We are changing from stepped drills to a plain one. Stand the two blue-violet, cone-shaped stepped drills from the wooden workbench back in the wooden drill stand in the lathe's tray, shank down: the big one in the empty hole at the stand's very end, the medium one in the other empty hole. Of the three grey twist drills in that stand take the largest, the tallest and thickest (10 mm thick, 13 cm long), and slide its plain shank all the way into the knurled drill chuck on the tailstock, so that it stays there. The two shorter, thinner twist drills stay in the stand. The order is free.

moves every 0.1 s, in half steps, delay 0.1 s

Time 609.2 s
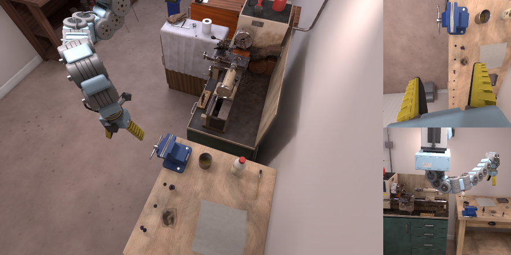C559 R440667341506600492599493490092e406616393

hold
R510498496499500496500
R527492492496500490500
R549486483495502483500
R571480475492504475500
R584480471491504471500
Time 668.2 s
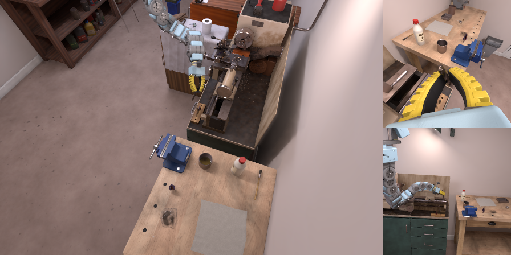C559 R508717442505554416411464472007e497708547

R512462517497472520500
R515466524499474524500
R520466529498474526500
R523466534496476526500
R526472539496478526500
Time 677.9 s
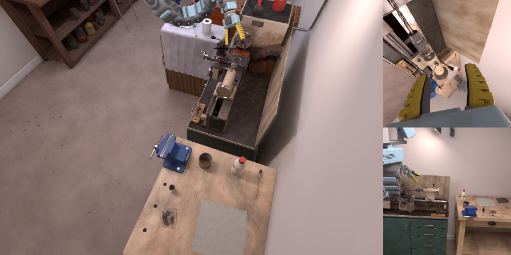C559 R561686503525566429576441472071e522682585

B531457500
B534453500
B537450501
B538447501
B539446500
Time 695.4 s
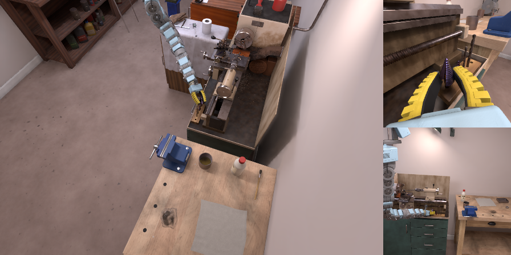C559 R517779468537530412413477456026e473744576

R500502502
hold
R501502502
R501502502
R499504504
hold
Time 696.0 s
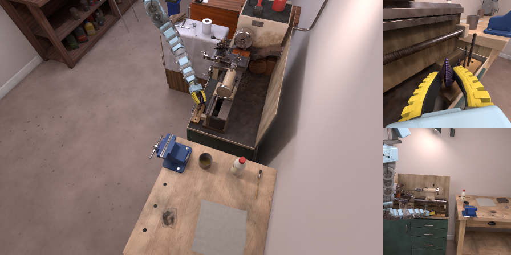C559 R517780469537530412413477456026e473744577

R500500502
hold
R500500500
hold
hold
R500500498506500501500
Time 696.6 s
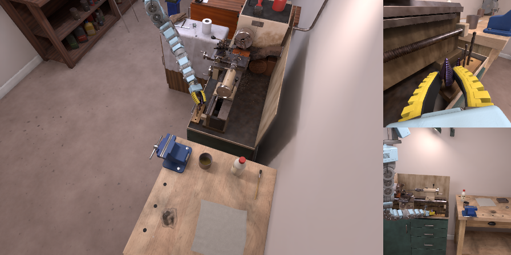C559 R517780469537530412413477456026e472744577

R503502497513500505500
R504502493518500509500
R502502492524500512500
R502504492524500512500
R503504495518500509500
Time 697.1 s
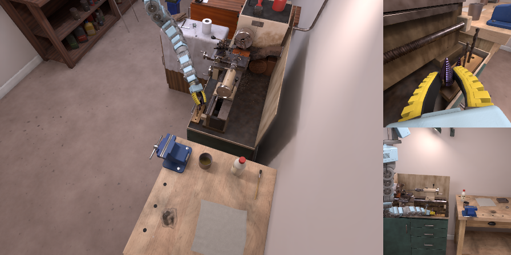C559 R517781468534546418415478452026e481736574

R501504496511500505500
R502506499
R500504500502500500500
hold
hold
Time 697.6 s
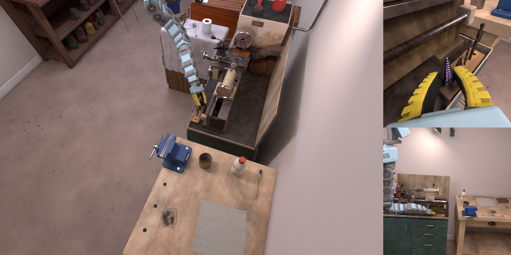C559 R518782467532553422416479451026e484733572

hold
R500500500500500500515
R500500500500500500513
hold
hold
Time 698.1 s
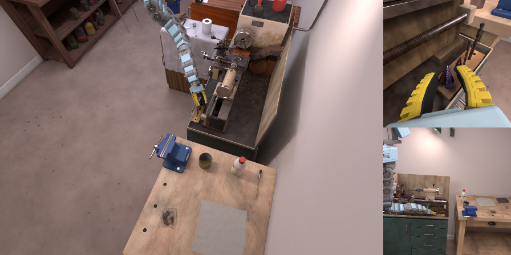C559 R518782467532553422416479451039e484733572

hold
hold
R499494506
R491486518
R487478528
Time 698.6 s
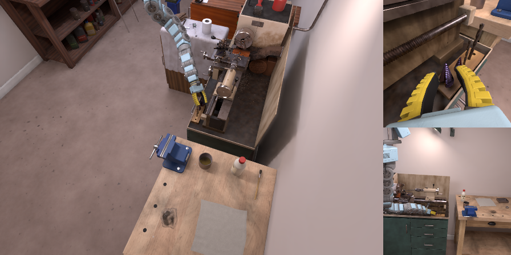C559 R517781469533553422416479450038e483733574

R485472529500498500500
R482470522504492499503e480496522
R476464513507484496500e459508500
R475460500510476494500
R469460490510470492500
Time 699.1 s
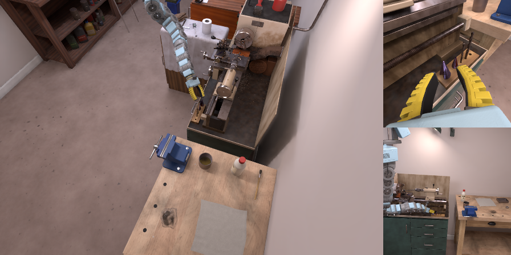C559 R512772474541555427420483442042e478733578

R464466479511468490500
R457478473513466491500
R456484469510466492500
R455488466510470492500
R461490474510476494500
